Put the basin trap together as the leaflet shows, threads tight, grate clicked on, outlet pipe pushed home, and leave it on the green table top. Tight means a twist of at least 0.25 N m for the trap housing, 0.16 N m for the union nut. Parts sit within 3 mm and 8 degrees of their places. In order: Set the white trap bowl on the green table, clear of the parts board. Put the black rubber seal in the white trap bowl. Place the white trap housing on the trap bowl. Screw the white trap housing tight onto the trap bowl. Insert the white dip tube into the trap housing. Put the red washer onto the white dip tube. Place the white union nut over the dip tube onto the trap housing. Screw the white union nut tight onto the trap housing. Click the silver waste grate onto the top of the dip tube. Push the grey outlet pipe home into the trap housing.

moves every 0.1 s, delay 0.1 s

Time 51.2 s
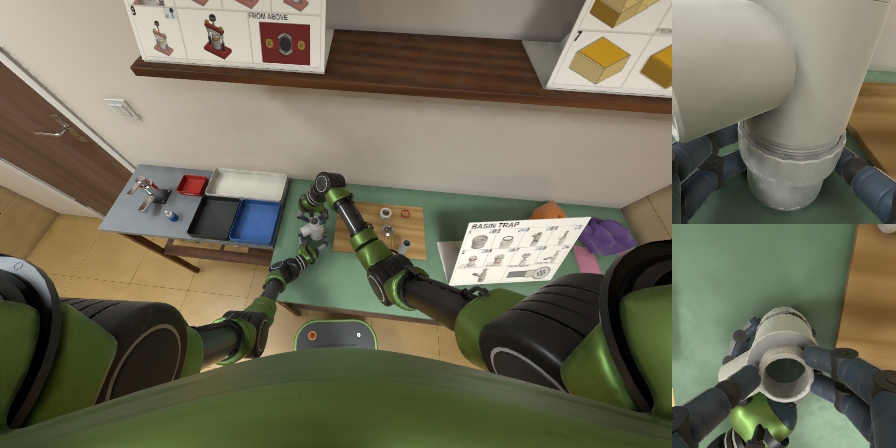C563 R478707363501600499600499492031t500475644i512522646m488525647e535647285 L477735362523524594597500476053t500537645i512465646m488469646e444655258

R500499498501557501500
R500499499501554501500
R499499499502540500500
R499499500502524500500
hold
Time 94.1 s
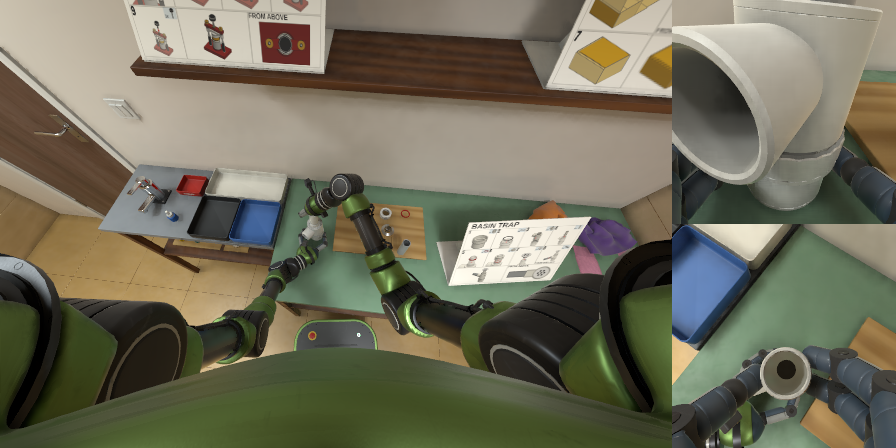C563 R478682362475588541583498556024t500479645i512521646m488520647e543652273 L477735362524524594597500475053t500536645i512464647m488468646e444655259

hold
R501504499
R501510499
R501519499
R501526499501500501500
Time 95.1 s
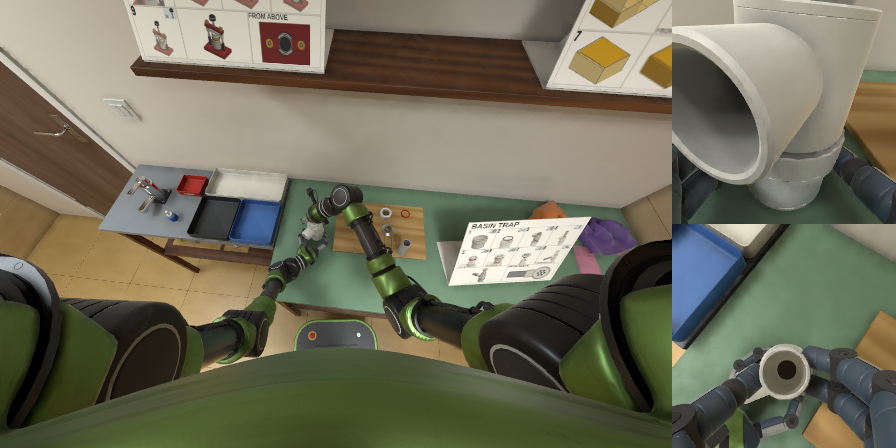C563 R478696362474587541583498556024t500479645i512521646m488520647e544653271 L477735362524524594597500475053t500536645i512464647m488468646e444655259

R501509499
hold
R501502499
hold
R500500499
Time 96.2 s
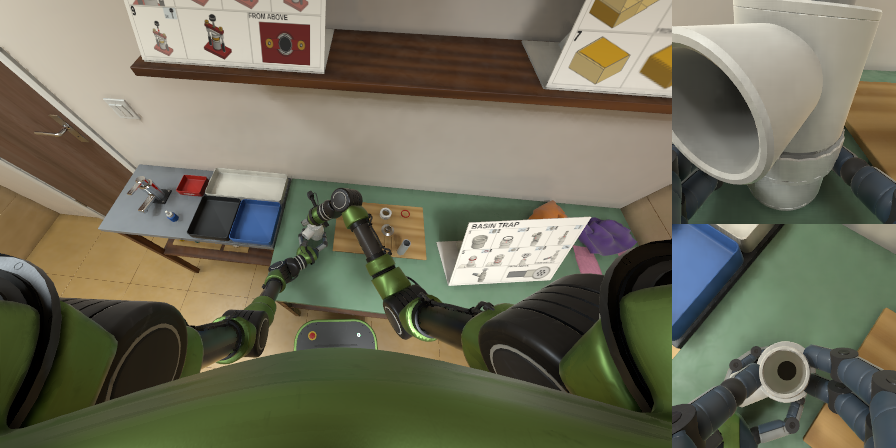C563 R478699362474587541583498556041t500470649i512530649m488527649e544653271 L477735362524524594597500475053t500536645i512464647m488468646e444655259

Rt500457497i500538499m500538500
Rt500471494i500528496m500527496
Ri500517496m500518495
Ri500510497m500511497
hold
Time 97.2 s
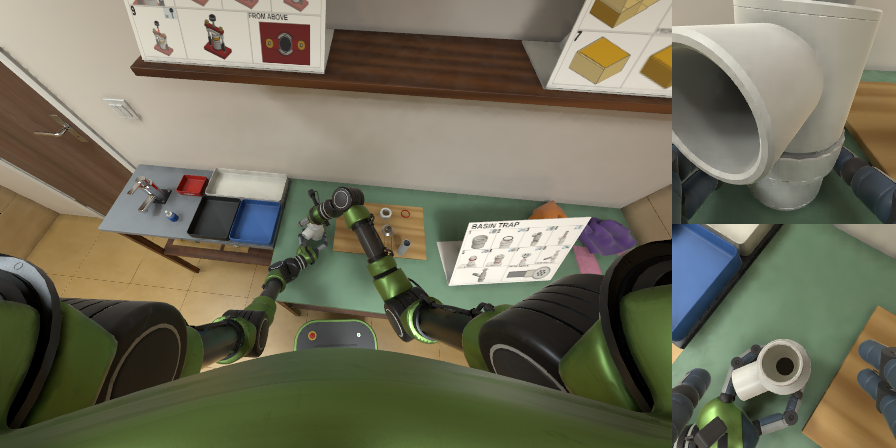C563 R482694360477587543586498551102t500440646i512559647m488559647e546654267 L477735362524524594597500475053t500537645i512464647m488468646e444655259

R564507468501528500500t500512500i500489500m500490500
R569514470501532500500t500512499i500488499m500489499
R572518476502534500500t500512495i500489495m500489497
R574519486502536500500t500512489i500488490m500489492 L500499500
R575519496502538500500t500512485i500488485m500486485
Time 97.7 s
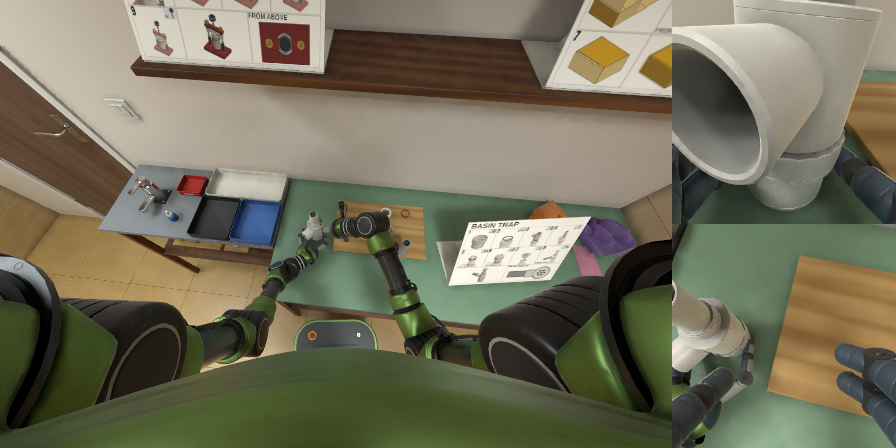C563 R508699351496587550599498511064t500459641i512540642m488542644e556656243 L476735362524524594597500475053t500537645i512464647m488468646e444655260

R575518505502539499500t500504498i500498500m500497499
R575519512502540499500t500509498i500494499m500493498
R574519517502541499500t500502497i500499497m500498496
R574519521502541499500t500507496i500494496m500494496
R572520526502540499500t500510495i500492496m500492497
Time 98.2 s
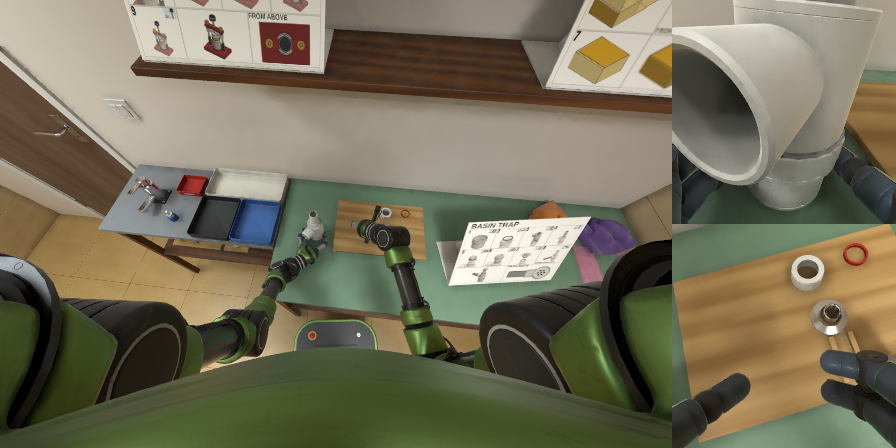C563 R538706355522586546591498459045t500469632i512531634m488531634e556655237 L476735363524524594597500475053t500537645i512464647m488468646e444655260

R569521532502539499500t500498500i500501500m500502500
R563524540502538499500t500495498i500502497m500502496
R557525547502536499500t500493499
R551527554501533500500
R547528559501531500500i500501499
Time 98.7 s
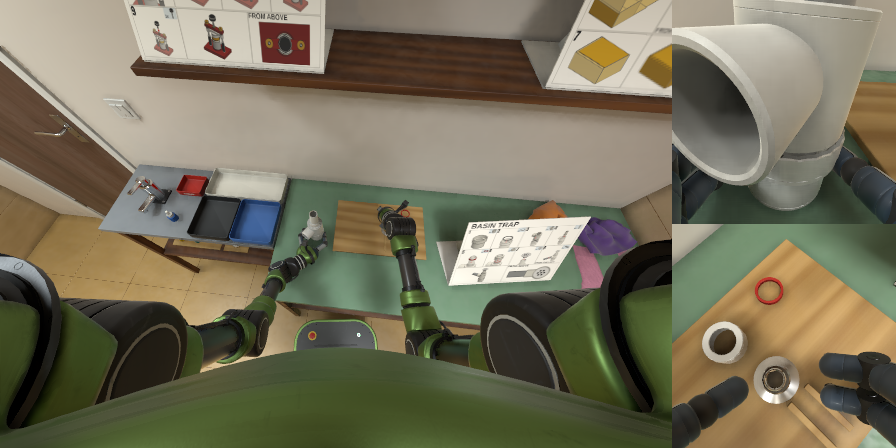C563 R563716370542585530560499420046t500468630i512531631m488531631e554656253 L476735363524524594597500475053t500537645i512464647m488468646e444655260

R540526557501528500500
R533521550501523499500
R522514536501516499500
hold
R505502509
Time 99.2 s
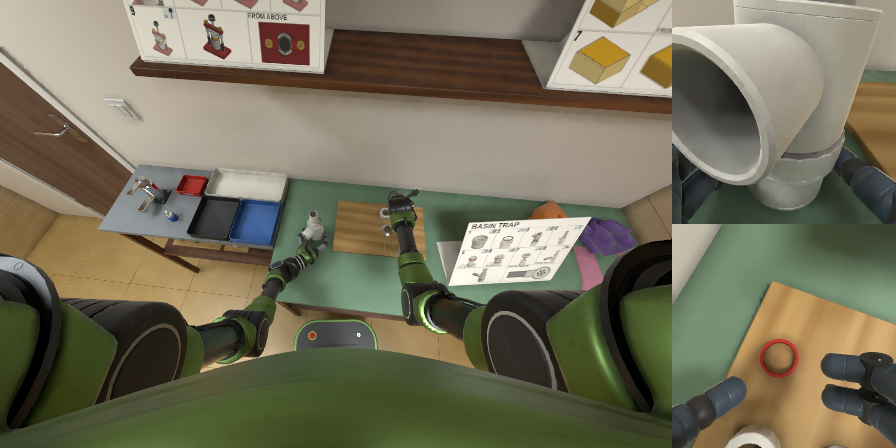C563 R576724386550585517534499406047t500467630i512532631m488531631e554652277 L476735362524524594597500475053t500537645i512464647m488468646e444655259

R502499502501501500500
hold
hold
hold
R501503500498500505500
R503506501496500512500
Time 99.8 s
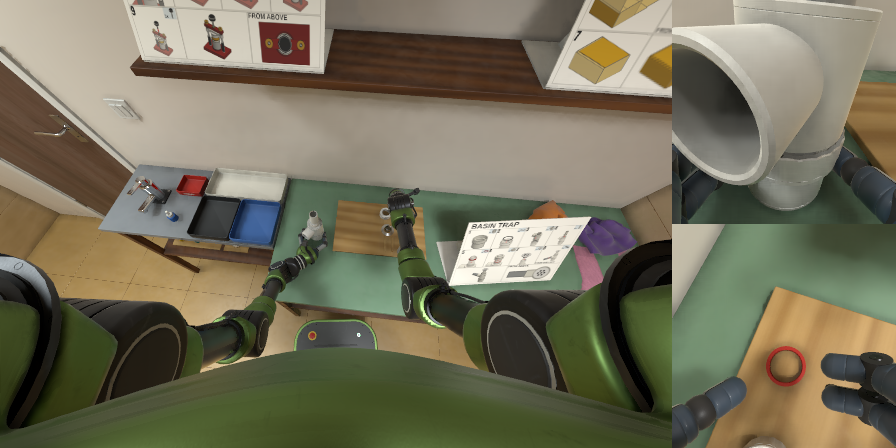C563 R576724387550585518533500406047t500467630i512532631m488531631e554651278 L476735362524524594597500475053t500537645i512464647m488468646e444655259

R506511502492500522500
R508515503490500529500
R509520504488500534500
R509523504489500534500
R507523503492500527500
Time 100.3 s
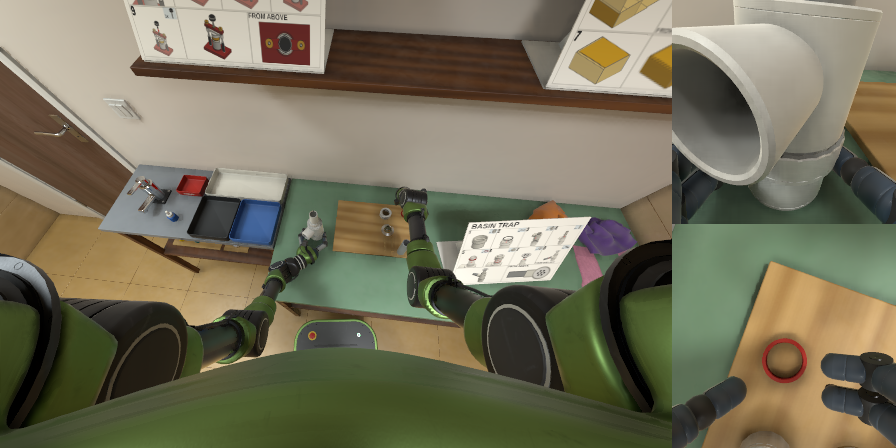C563 R578731388521598506533499406047t500467630i512532631m488531631e561647289 L476735362524524594597500475053t500537645i512464647m488468646e444655259

R504521501495500518500
R501516500
R500512499499500504500
hold
hold
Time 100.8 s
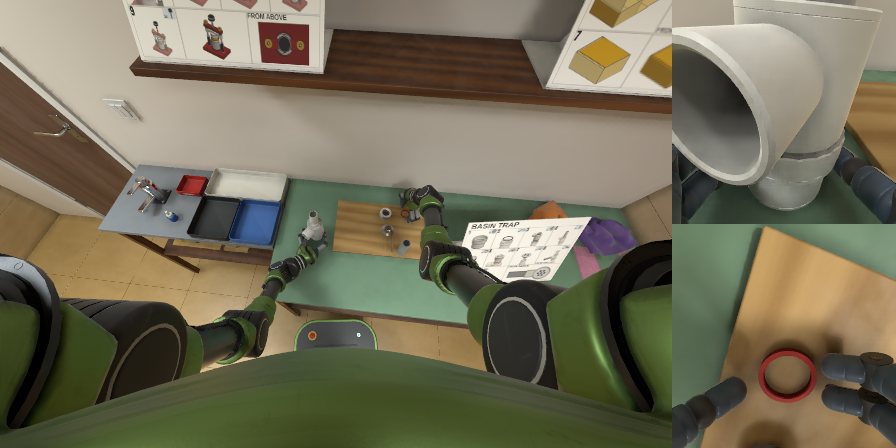C563 R579738389500600500533500406047t500467630i512532631m488531631e566641298 L476735362524524594597500475053t500537645i512464647m488468646e444655259

hold
hold
hold
Rt500505500i500495500m500495500
hold
Rt500505500i500495500m500495500
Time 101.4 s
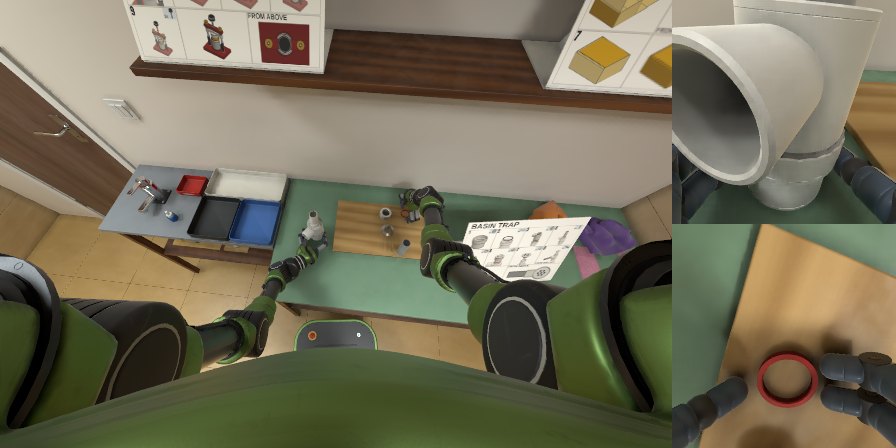C563 R579739389500600500533500406041t500471630i512528631m488528631e566641299 L476735362524524594597500475053t500537645i512464647m488468646e444655259

Rt500505500i500495500m500495500
Rt500505500i500495500m500495500
Rt500505500i500495500m500495500
Rt500501500i500495500m500499500
Rt500502499i500499499m500499499
Rt500503498i500498498m500497498
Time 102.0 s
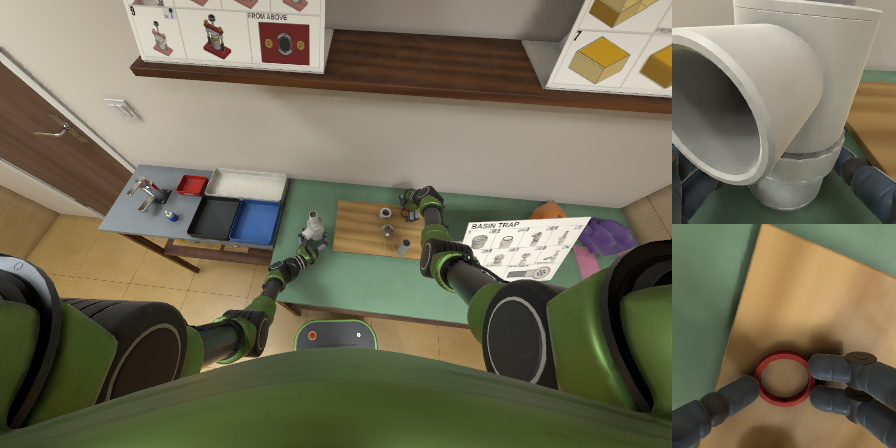C563 R579739389500600500533500406031t500475630i512523631m488524631e566641299 L476735362524524594597500475053t500537645i512464647m488468646e444655259

Rt500504498m500498499
Ri500497499m500497500
Rm500497499
Rt500503499
Ri500497499m500497499
Rt500503499i500497499
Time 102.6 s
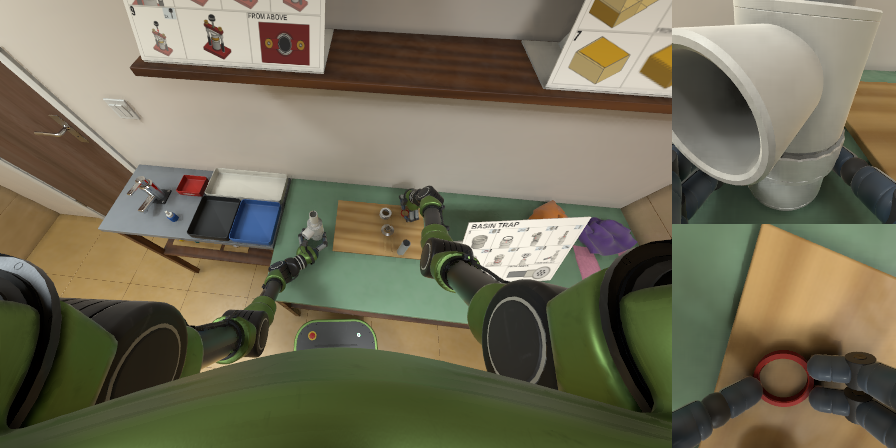C563 R579739389500600500533500406028t500478628i512523630m488523630e566641299 L476735362524524594597500475053t500537645i512464647m488468646e444655259

Rm500497499
hold
Rt500504499i500496499m500496499
hold
R500498498
R500495498
R498489499
R495479502500499500500
R483471508500497500500
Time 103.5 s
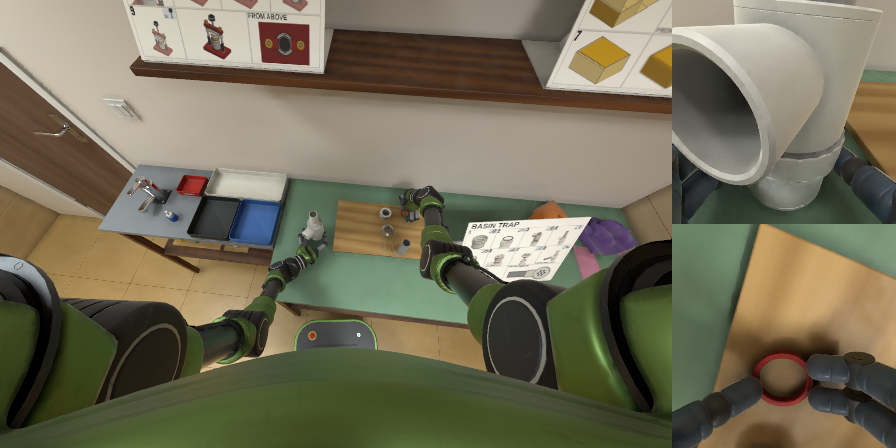C563 R579737389500600500533500406028t500478629i512522631m488522631e565642296 L476735362524524594597500475053t500537645i512464647m488468646e444655259

R466467516500494500500
R450467523500491500500
R440468527500489500500
R435469526499488500500
R433470522499488500500
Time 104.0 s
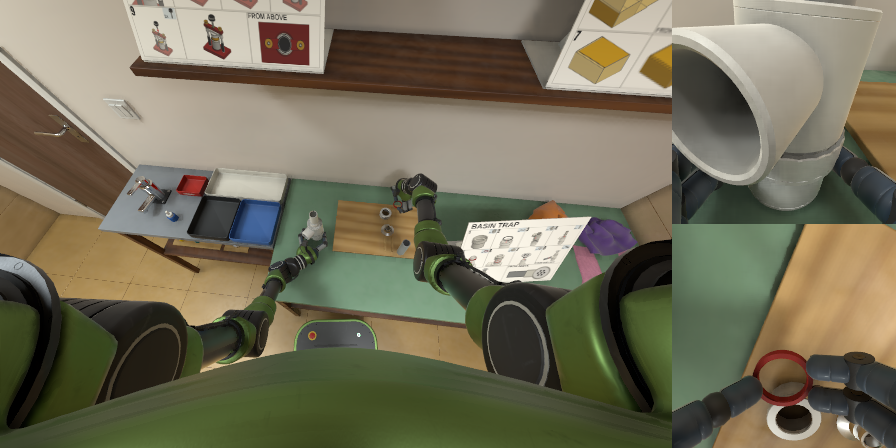C563 R564725396500600500542500409027t500478629i512522631m488522631e559641300 L476735362524524594597500475053t500537645i512464647m488468646e444655259

R431470515500487500500
R429471507500486501500
R428472498500485501500
R428473490500485501500
R428475485500485500500
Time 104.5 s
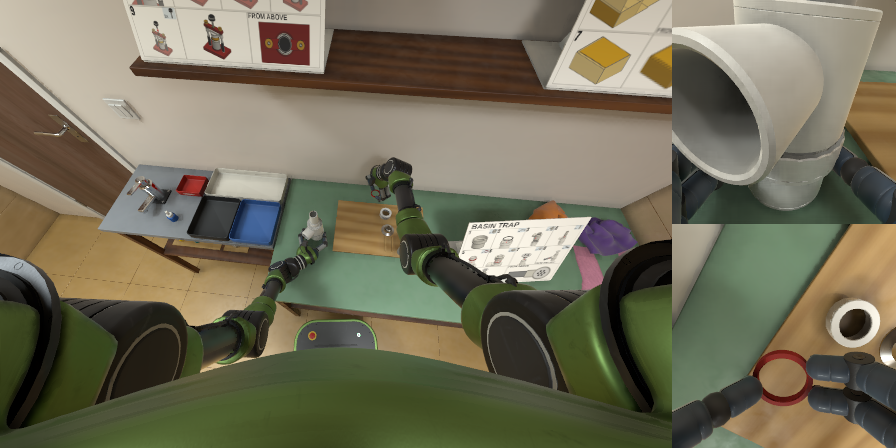C563 R537714401500600500558499419027t500478629i512522631m488522631e550640302 L476735362524524594597500475053t500537645i512464647m488468646e444655259

R429475482500485500500
R429475480500485501500
R430475477500485501500
R433475472499485501500
R436475466499485500500
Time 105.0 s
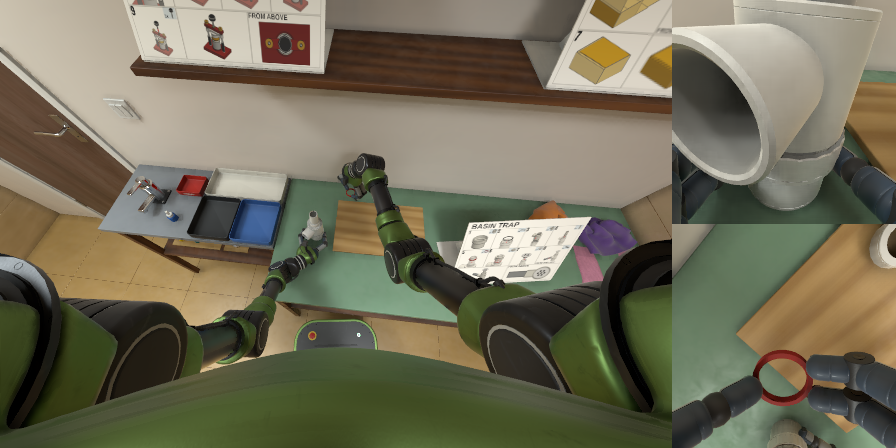C563 R509705394500600500573500432027t500478629i512522631m488522631e541642297 L477735362524524594597500475053t500537645i512464647m488468646e444655259

R441475459499486500500
R446476452500486500500
R451477446500487501500
R454477442500488501500
R461483446499489501500
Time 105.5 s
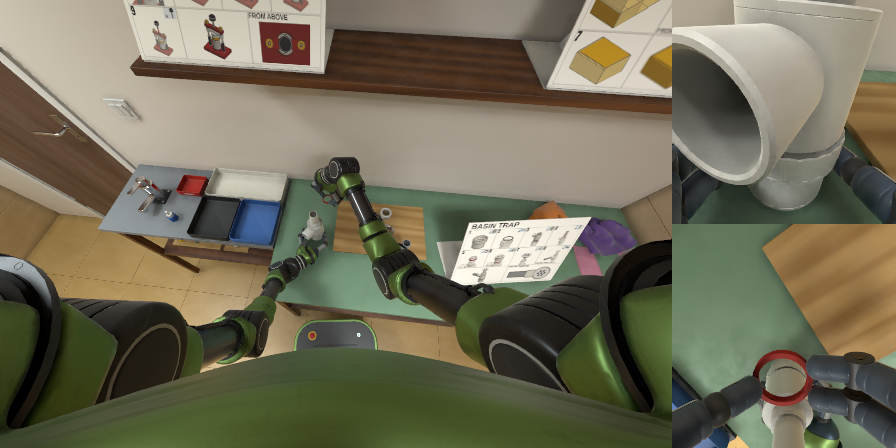C563 R487696377501600500585499447027t500478629i512522631m488522631e536646287 L477735362524524594597500475053t500537645i512464647m488468646e444655259

R470493456499491500500
R480500470
hold
R496502492
hold
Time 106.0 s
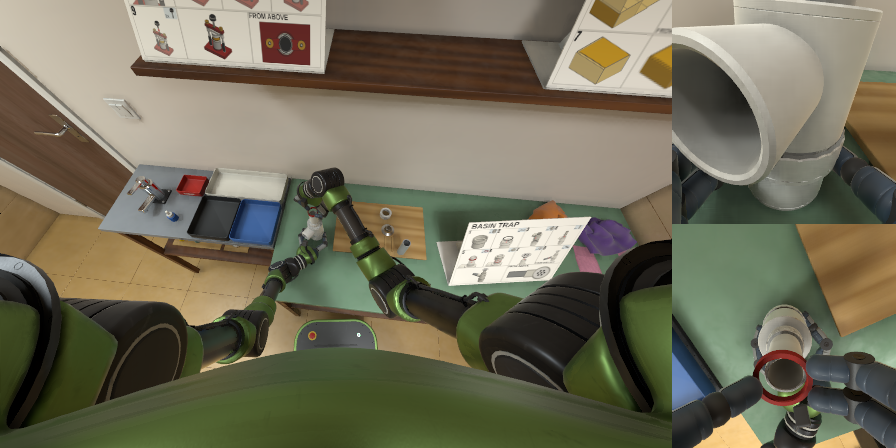C563 R477693364501600500589499455027t500478629i512522631m488522631e535648282 L477735362524524594597500475053t500537645i512464647m488468646e444655259

hold
hold
hold
R502499500501500501500
R503500500502500502500
R504501500
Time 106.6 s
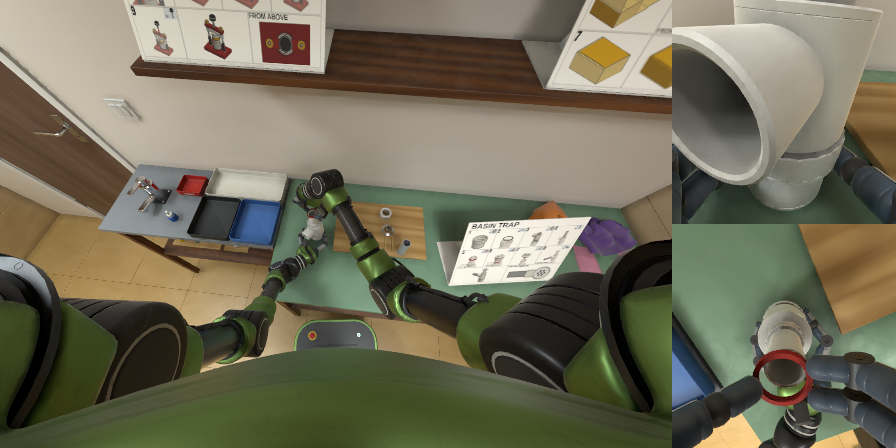C563 R477694363500600500589500455027t500478629i512522631m488522631e536649281 L477735362524524594597500475053t500537645i512464647m488468646e444655259

R503503500
R502504499
R501505499
R501505499
R501505499
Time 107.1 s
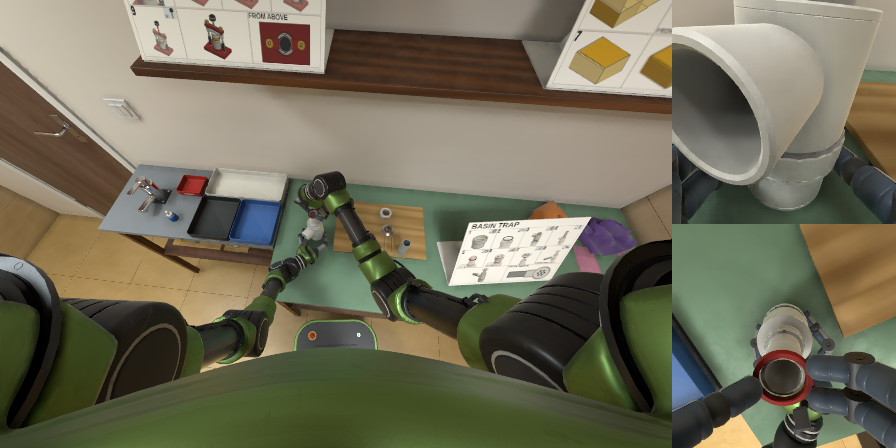C563 R478695364499600501589501455027t500478629i512522631m488522631e536649280 L477735362524524594597500475053t500537645i512464647m488468646e444655259

R501504499
hold
hold
hold
hold
Rt500503500i500498501m500499501
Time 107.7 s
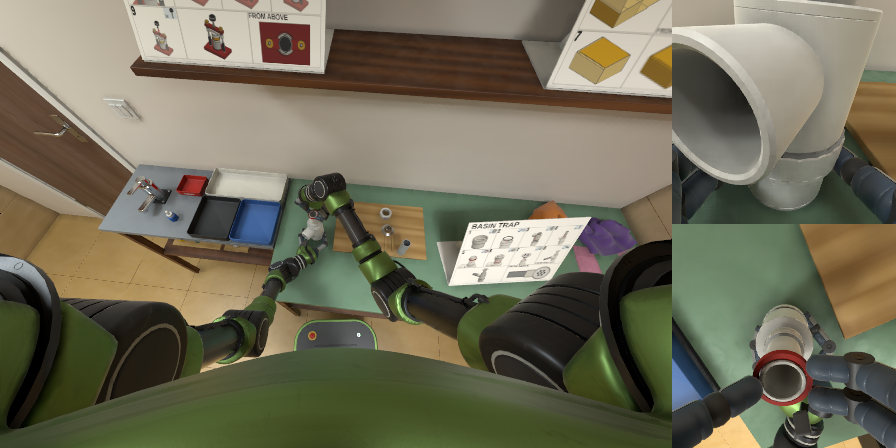C563 R478696364499600501589501455027t500478629i512522631m488522631e536649280 L477735362524524594597500475053t500537645i512464647m488468646e444655259

Rt500493510i500510510m500510510
Rt500472518i500530517m500530517
Rt500456516i500541514m500540514
Rt500456506i500536506m500536506
Li500522494
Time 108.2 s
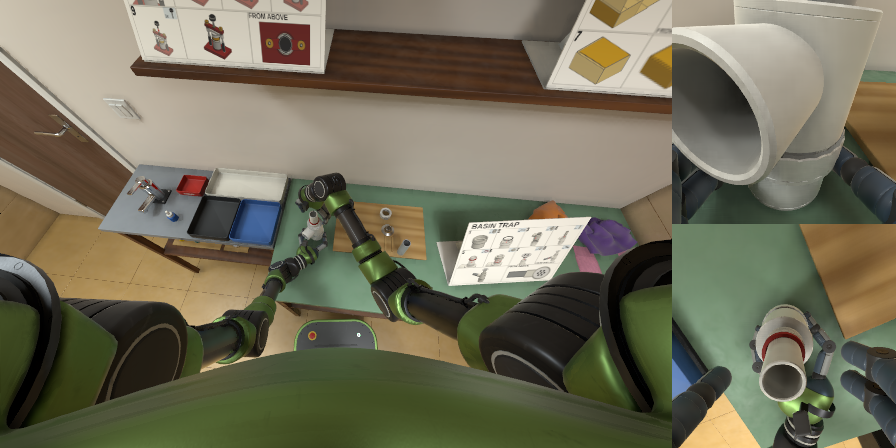C563 R478696364499600501589501455107t500437647i512561648m488561648e536649280 L477735362524524594597500475053t500537645i512464647m488468646e444655259

Rt500488498i500509499
Ri500507499m500507499
Ri500505499m500505499
R500493499t500509500i500493499m500492499
R500482499t500512500i500488500m500489500
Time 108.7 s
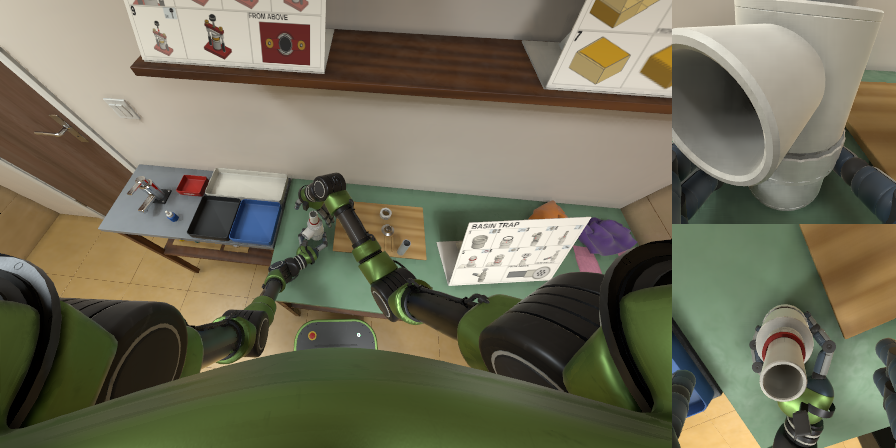C563 R478696364499600501589501455126t500427646i512571647m488571647e536649280 L477735362524524594597500475053t500537645i512465646m488469646e444655259

R509477501502500500500t500511499i500490499m500489499
R525482506505500498500t500511499i500490499m500490499
R544495510508501496500t500512500i500489500m500489500
R558508514511501494500t500513500i500488500m500488500
R566516516512501493500t500512500i500488500m500488500
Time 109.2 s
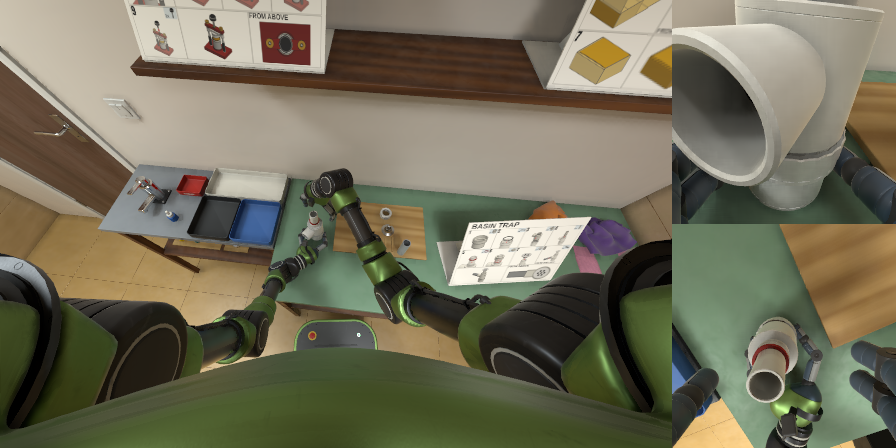C563 R488692367502600508589502455088t500447645i512552647m488552647e540651278 L477735362524524594597500475053t500537645i512465646m488469646e444655259

R570521517513501493500t500506500i500495500m500495500
R571522517513501492500i500498500m500498500
R571523517513501492500t500505500i500496500m500496500
R571523517513501492500t500513499i500490500m500490500
R571524517513501492500t500503500i500498500m500498500
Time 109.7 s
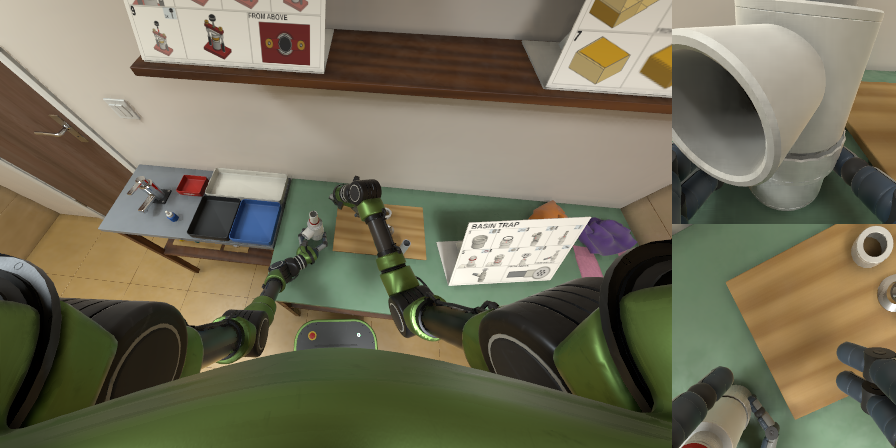C563 R515700374511596524589501454067t500458645i512543647m488543647e548654270 L476735362524524594597500475053t500537645i512465646m488469646e444655259

R571523517514502492500t500497500
R571523517514502492500
R570525517514502492500
R569526517513501493500
R559529514511501494500
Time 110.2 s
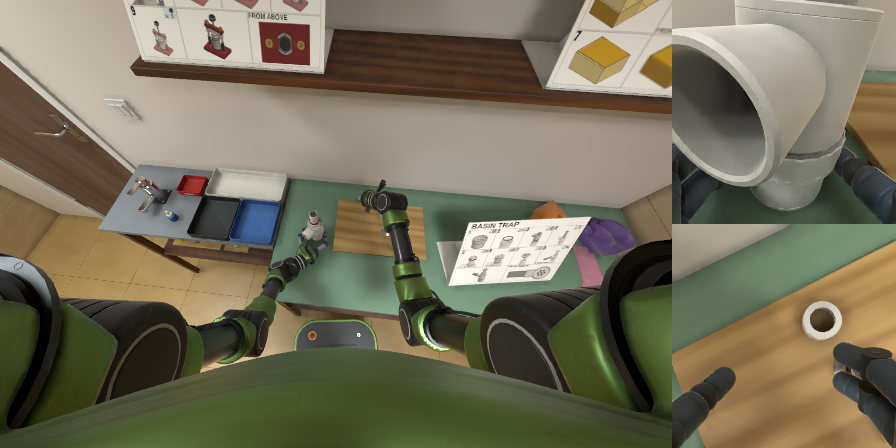C563 R543710382521589541588501453071t500456645i512544647m488543647e553655265 L476735362524524594597500475053t500537645i512465646m488469646e444655259

R542532509508501495500
R524528504
R511518501
R504508500
hold
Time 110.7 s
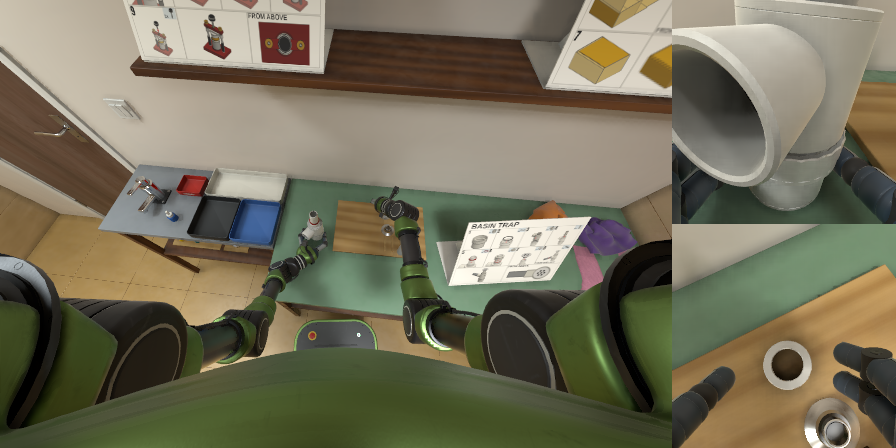C563 R554719385525585546588500452071t500455645i512544647m488543647e554655265 L476735362524524594597500475053t500537645i512465646m488469646e444655259

hold
hold
R500502501495500503500
R501506502489500506500
R503511506480500511500
R504515507473500515500
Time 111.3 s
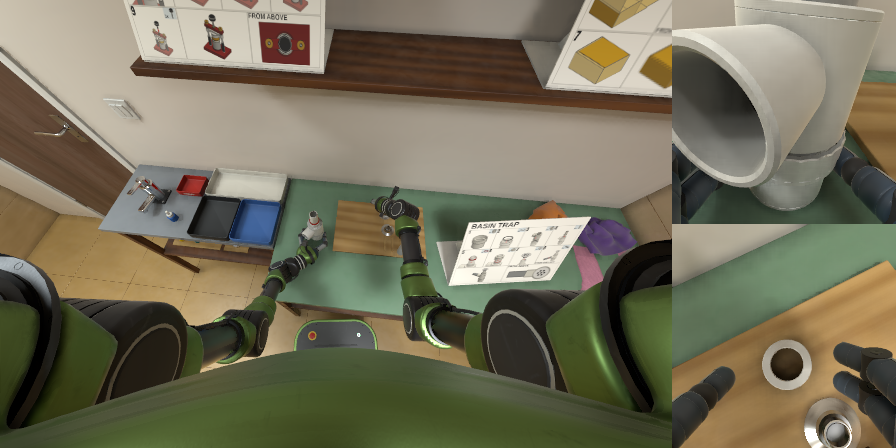C563 R554721385522588541588500452071t500455645i512544647m488543647e555654271 L476735362524524594597500475053t500537645i512465646m488469646e444655259

R505519509469500517500
R505522508469500517500
R504522506475500514500
R502520503484500509500
R501516500492500505500
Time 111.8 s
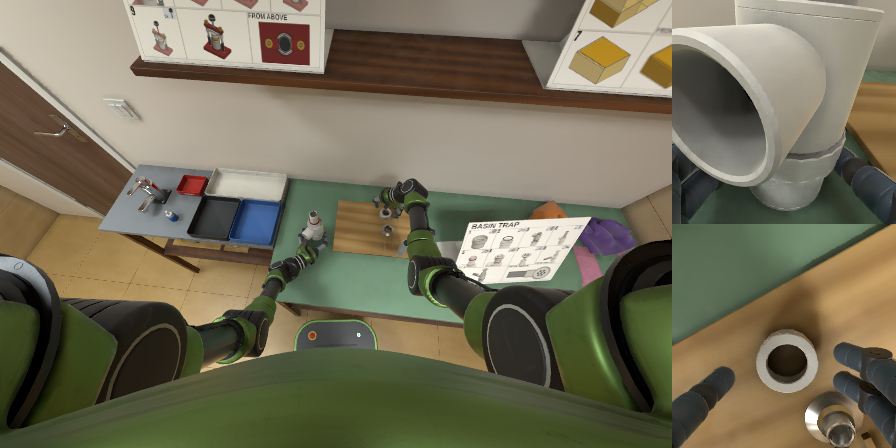C563 R555730387503600505588500452071t500455645i512544647m488543647e560643297 L476735362524524594597500475053t500537645i512465646m488469646e444655259

R500512498
hold
hold
hold
hold
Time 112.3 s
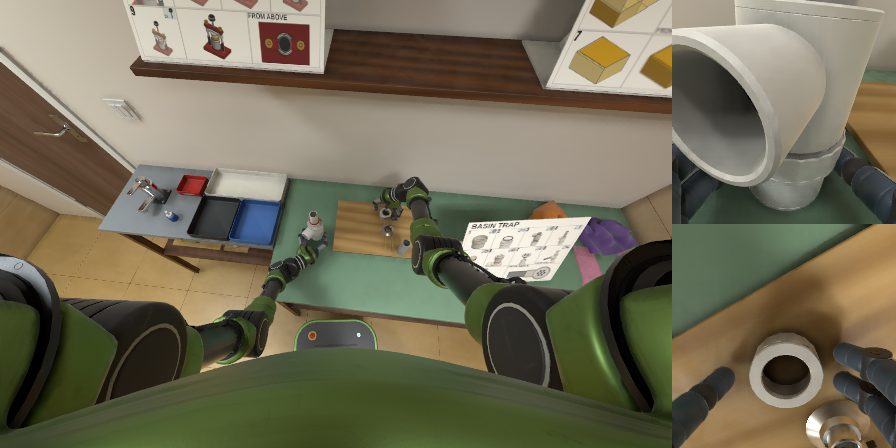C563 R555734387500600501588501452071t500455645i512544647m488543647e561640301 L476735362524524594597500475053t500537645i512465646m488469646e444655259

Rt500505500i500496500m500496500
Ri500495500m500495500
Rt500505500i500495500m500495500
Rt500505500i500495500m500495500
Rt500505500i500495500m500495500
Rt500505500i500495500m500495500
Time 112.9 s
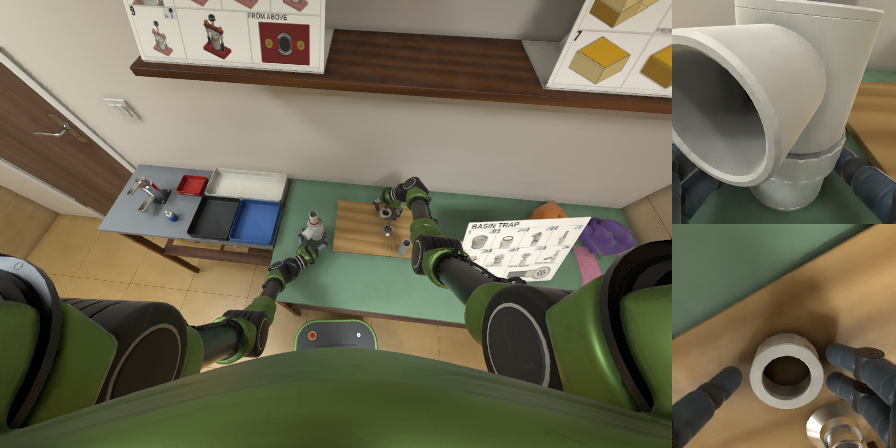C563 R555734387500600501588501452057t500463645i512537647m488537647e561640301 L476735362524524594597500475053t500537645i512465646m488469646e444655259

Rt500505500i500495500m500495500
Rt500505500i500495500m500495500
Rt500505500i500495500m500495500
Rt500505500i500495500m500495500
Rt500502500i500498500m500498500
Rt500507499i500495499m500495499
R499496499t500512497i500491498m500491498
R498485499t500514496i500490497m500490497
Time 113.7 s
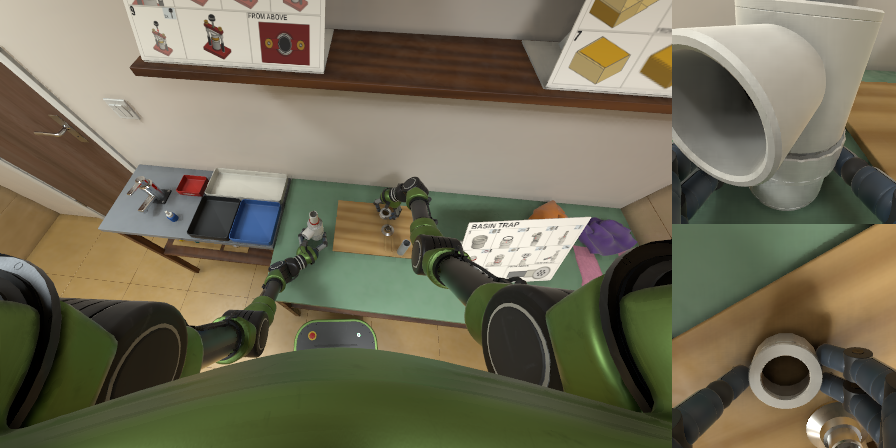C563 R555734387500600501588501452045t500469646i512531647m488531647e561640301 L476735362524524594597500475053t500537645i512465646m488469646e444655259

R496472498500498500500t500514496i500489497m500488497
R488454496500494500500
R480441492499490500500i500488498
R473431490499487500500
R469427489499485500500
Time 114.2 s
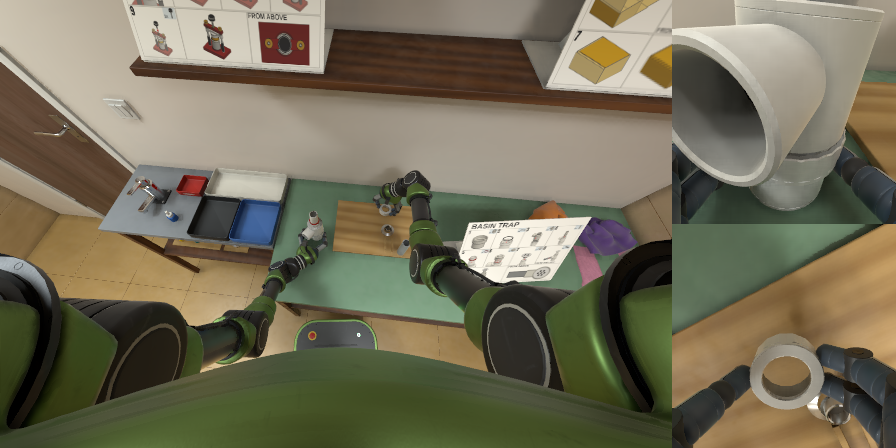C563 R551720387500600501591501457044t500470645i512531646m488531646e558645294 L476735362524524594597500475053t500537645i512465646m488469646e444655259

R466427488500484500500
R463429487500482500500
R455436484499479500500
R447444482499474500500
R437459480499470500500
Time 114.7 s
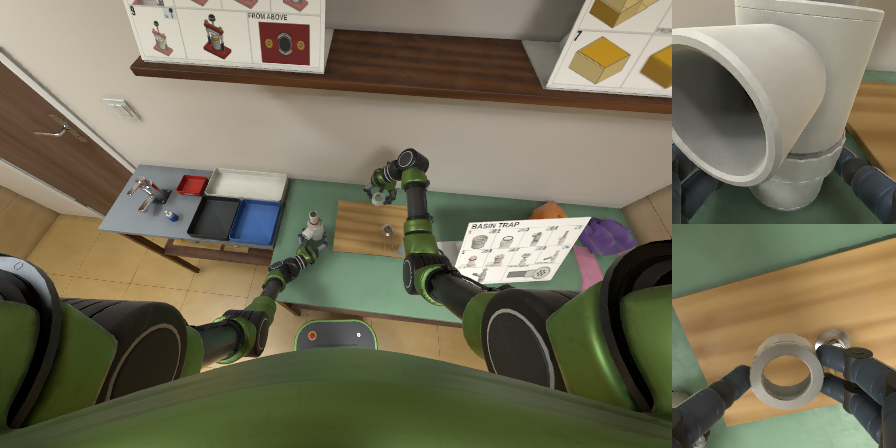C563 R537693382500600501598500480044t500470645i512531647m488531646e553646292 L476735362524524594597500475053t500537645i512465646m488469646e444655259

R430473478499466500500
R425486476499464500500
R423493475499463500500
R422497475499462500500
R422500474499462501500
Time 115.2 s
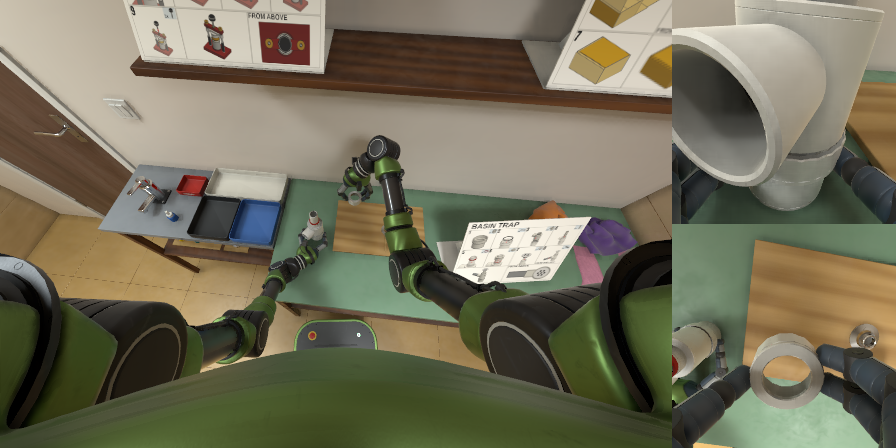C563 R510684374500600501597500525044t500470645i512531647m488531646e543643295 L477735362524524594597500475053t500537645i512465646m488469646e444655259

R422501475500462501500
R425503475500464501500
R438508479500470501500
R455512484499478500500
R475511490
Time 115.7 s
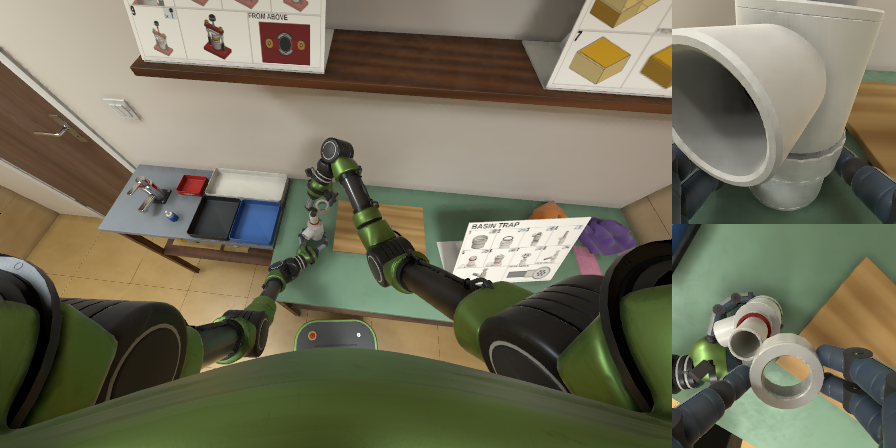C563 R482686365500600500574500567044t500470645i512531647m488531646e530638299 L477735362524524594597500475053t500537645i512465646m488469646e444655259

hold
R497503497500498501500
hold
hold
R501499499
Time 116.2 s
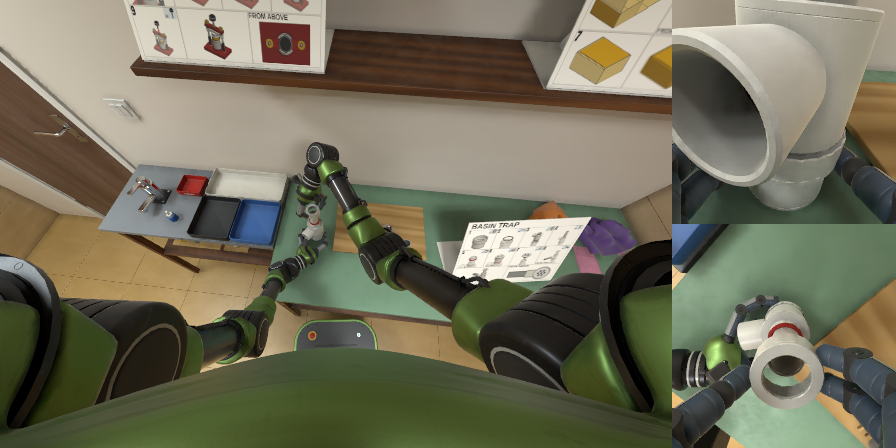C563 R477688363500600500569501573044t500470645i512531647m488531646e528637299 L477735362524524594597500475053t500537645i512465646m488469646e444655259

hold
hold
hold
R502499499
hold
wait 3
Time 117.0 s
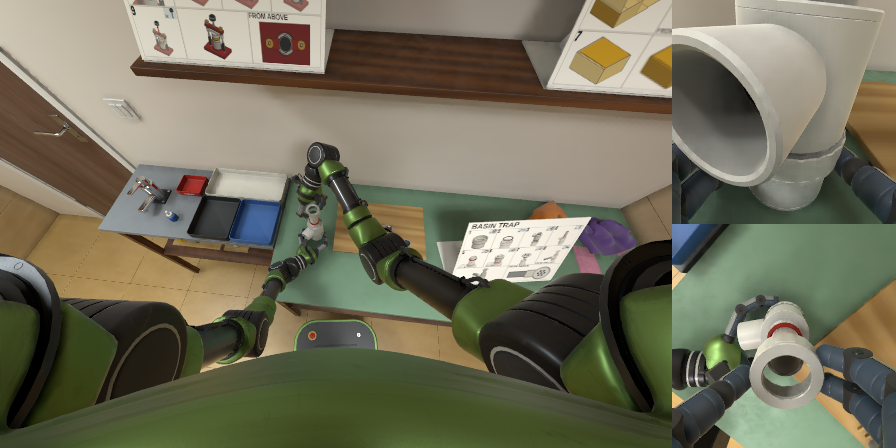C563 R477688363500600500569501573044t500470645i512531647m488531646e529638299 L477735362524524594597500475053t500537645i512465646m488469646e444655259

hold
R500500498
R500502498
R500505498
R501506499
R501507499
R501507499
R501507499
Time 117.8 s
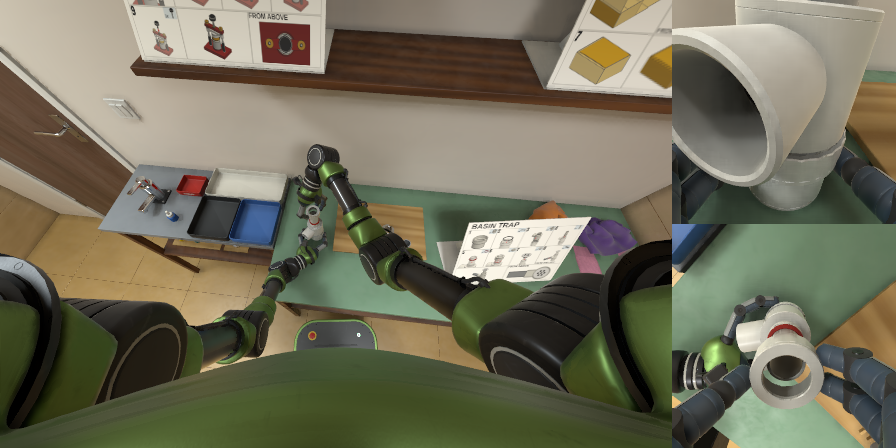C563 R477691363500600500569501573044t500470645i512531647m488531646e529638299 L477735362524524594597500475053t500537645i512465646m488469646e444655259

R501507499
R500506499
R500506499
R500506499
R501507499
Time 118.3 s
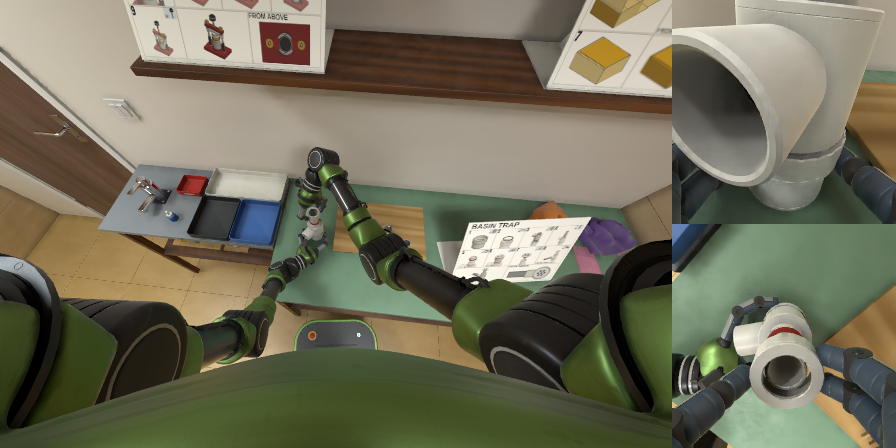C563 R477694363500600500569501573044t500470645i512531647m488531646e529638299 L477735362524524594597500475053t500537645i512465646m488469646e444655259

R501507499
R501507499501497500500
R501506499501494501500
R501506498500490501500
R501506498500487500500
